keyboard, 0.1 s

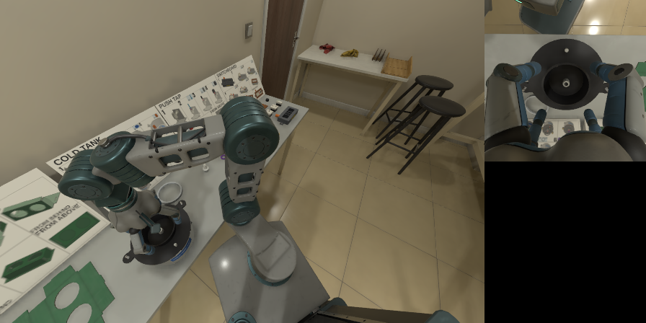R -268 500 168, 0 100 0, -98 0 -19, 120, tips 0 -69 157, 70 0 158, 0 70 158, -70 0 158. Base. Camera 679, 0 77 64, 100 0 0

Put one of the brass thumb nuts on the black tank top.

> r3 w18 q2 x22 thumb 0 2 0 middle 0 -2 0 ring 2 0 0
